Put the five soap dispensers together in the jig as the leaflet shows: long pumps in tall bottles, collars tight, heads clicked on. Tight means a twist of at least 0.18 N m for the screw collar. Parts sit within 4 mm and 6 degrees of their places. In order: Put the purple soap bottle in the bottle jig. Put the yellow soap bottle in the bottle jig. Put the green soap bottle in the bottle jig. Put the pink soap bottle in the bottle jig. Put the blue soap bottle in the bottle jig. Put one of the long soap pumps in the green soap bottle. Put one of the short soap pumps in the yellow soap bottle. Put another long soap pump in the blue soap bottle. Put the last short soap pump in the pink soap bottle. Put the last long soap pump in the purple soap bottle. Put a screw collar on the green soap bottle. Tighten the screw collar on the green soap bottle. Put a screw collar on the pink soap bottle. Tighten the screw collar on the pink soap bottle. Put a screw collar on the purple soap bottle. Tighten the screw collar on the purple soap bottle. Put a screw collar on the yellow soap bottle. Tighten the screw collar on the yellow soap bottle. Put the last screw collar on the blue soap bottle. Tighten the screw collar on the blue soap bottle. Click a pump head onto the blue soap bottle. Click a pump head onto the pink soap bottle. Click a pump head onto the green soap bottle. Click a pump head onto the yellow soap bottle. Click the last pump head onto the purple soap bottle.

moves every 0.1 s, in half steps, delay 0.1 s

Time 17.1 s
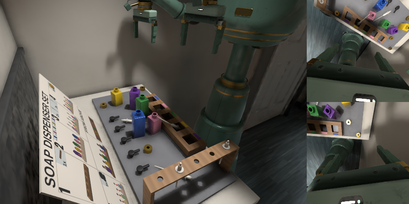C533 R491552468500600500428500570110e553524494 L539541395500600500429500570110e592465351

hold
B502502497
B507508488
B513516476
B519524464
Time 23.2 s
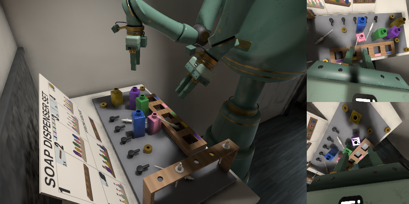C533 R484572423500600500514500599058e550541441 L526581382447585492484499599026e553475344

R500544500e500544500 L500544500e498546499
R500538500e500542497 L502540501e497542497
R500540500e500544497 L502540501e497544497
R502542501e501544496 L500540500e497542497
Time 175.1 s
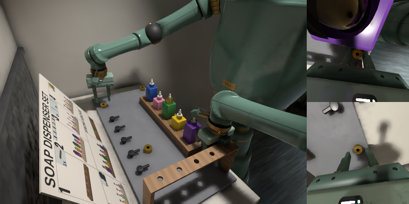C533 R445614422500600500405500468045e502544464 L552621349500600500588500548029e601550298

R502526501
R502522501
R500518500
R500510500
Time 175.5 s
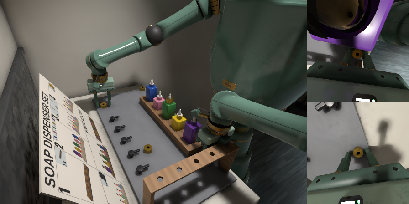C533 R445620422500600500405500469045e503546462 L552621349500600500588500548029e601550298

hold
hold
hold
R500498500500500500460
R500498500500500500460
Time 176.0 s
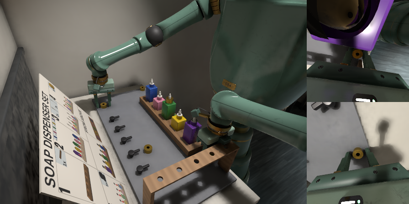C533 R445621422500600500405500468045e503546461 L552621349500600500588500548029e601550298

R500500500500500500460
R500500500500500500490
R500500500500500500490
R502500501500500500490
hold
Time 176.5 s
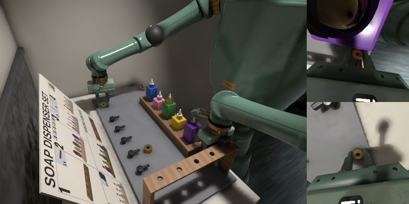C533 R445621422500600500405500468029e503546461 L552621349500600500588500548029e601550298

hold
hold
R500488500
R500476500
R504462498
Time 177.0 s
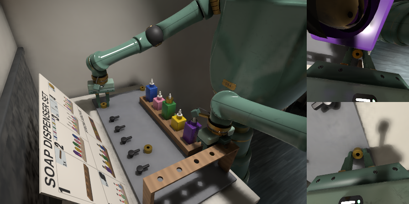C533 R445619422500600500405500469029e502545463 L552621349500600500588500548029e601550298

R512452495500496500500
R532448490500490500500
R555452481498484499500
R572454477500480497500
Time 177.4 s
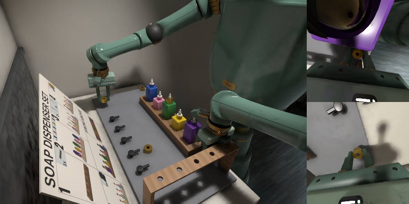C533 R450609420499600500407499464029e503545471 L552621349500600500588500548029e601550298

R579454475500478497500
R582454475501476498500
R583456473501476498500
R580454473500476497500
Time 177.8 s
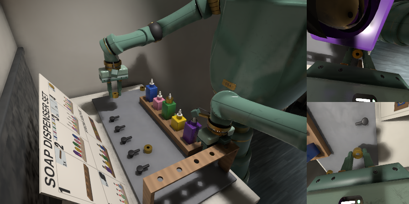C533 R464601416499600500413499451029e503544477 L552621349500600500588500548029e601550298

R580454473500476497500
R580456476500476497500
R583462479501476498500
R587472490501474498500
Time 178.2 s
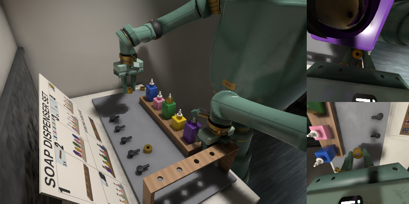C533 R482591410499600499424499436029e503541480 L552621349500600500588500548029e601550298

R590484503501474498500
R590492511500472497500
R589496512500474497500
R575504511501478498500
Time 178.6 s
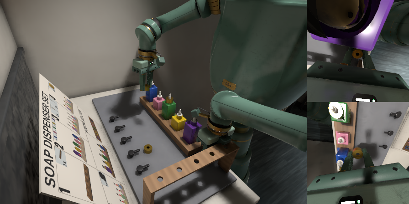C533 R500587411499600499437499422029e503541484 L552621349500600500588500548029e601550298

R555510510501482498500
R533516507500486497500
R519518506500492497500
Re507514501
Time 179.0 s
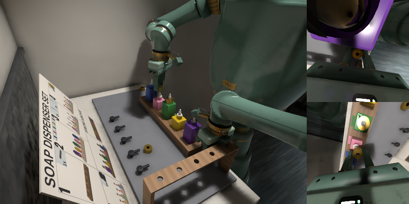C533 R510590413500600500447500415029e505543485 L552621349500600500588500548029e601550298

R504504501500498500500
hold
hold
hold
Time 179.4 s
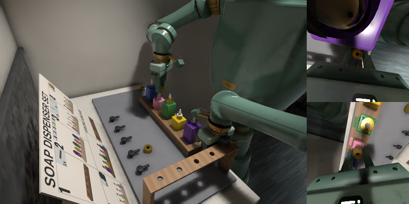C533 R511591413500600500448500415029e506544485 L552621349500600500588500548029e601551298

R499506502
R499512502
R499516502
R500516500
R502516501
